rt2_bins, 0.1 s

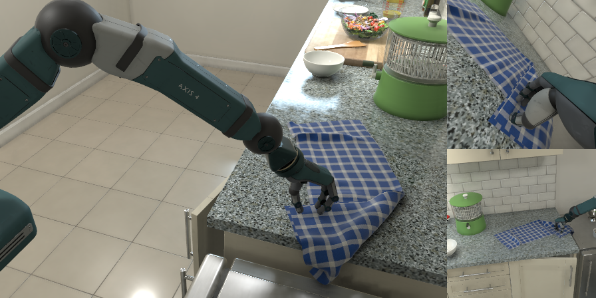R 390 -595 934, 2 -3 -100, 47 -88 4, 26, tips 15 26 124, 21 68 126, 4 67 125. Camera -310 -640 1523, 79 27 -55, 33 -94 1

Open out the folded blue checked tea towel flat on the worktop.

0 128 128 126 128 128 128 186 128 128 128 128 128 128 128 128 128
